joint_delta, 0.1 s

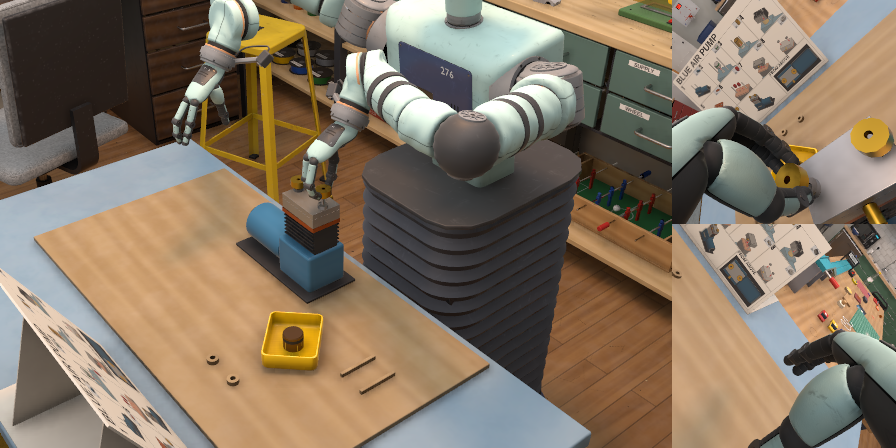R joints 107 85 -88 128 94 -72 85, 474 -209 1049, 0 0 -100, 99 17 0, 81, tips 12 -10 103, 18 89 104, 3 89 105. L joints 100 42 -72 130 111 -130 161, 401 37 1017, 0 0 -100, -99 -15 0, 20, tips 13 -23 104, 18 -54 105, 3 -57 105. Torso joints 229. Base. Camera 1161 1010 1767, -53 -65 -55, -78 63 1

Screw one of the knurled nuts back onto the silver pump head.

Rt500500500i500499500m500500500 L495497496500492501502482t501485496i499508498m500506498 B500500500
